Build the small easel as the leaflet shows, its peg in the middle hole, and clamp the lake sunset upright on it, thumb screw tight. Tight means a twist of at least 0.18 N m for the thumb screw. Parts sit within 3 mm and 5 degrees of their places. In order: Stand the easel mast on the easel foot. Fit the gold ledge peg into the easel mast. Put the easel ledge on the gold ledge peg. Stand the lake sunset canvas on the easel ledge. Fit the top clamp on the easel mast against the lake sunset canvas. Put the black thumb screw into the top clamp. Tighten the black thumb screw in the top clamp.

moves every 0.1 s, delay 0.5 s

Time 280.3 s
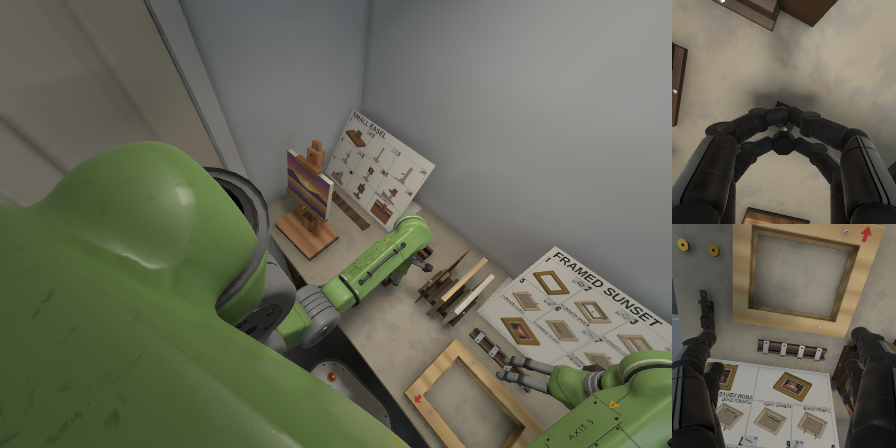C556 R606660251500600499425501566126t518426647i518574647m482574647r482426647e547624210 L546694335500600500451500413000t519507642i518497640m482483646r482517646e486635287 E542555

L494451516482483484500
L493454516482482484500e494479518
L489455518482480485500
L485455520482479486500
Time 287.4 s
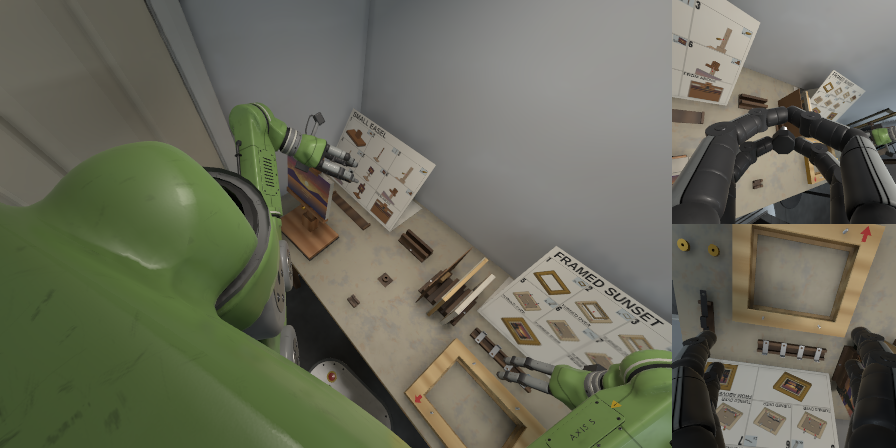C556 R606659251500600499425501566126t518426647i518574647m482574647r482426647e547623210 L509615371585553498538437432000t519507642i518497640m482483646r482517646e466610301 E542555

hold
hold
hold
hold
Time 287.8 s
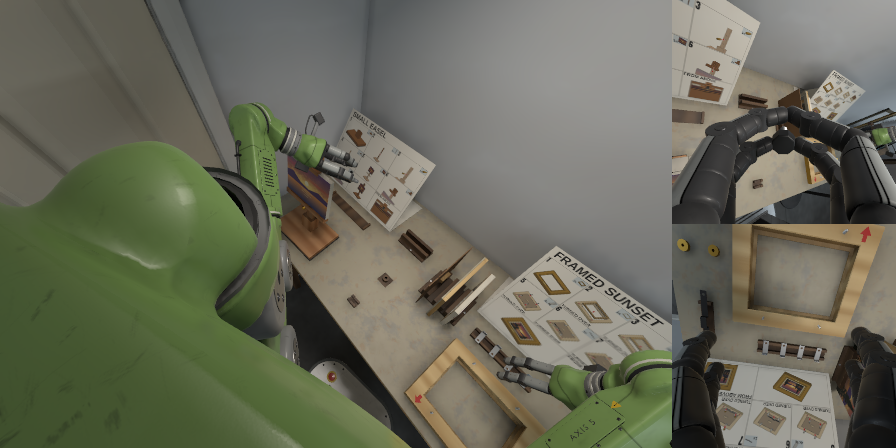C556 R606659251500600499425501566126t518426647i518574647m482574647r482426647e547623210 L509615371585553498538437432000t519507642i518497640m482483646r482517646e467610301 E542555

hold
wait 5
R510504501e507498505
R522508504
R532512507e522498514
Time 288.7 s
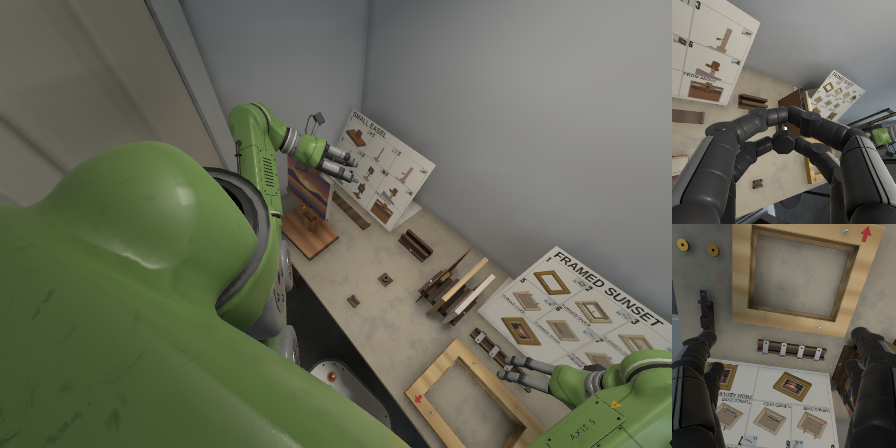C556 R606659251500600499425501566126t518426647i518574647m482574647r482426647e547623210 L509615371585553498538437432000t519507642i518497640m482483646r482517646e466610301 E542555

R536514509
R531512508
R521508505
R510503501
hold
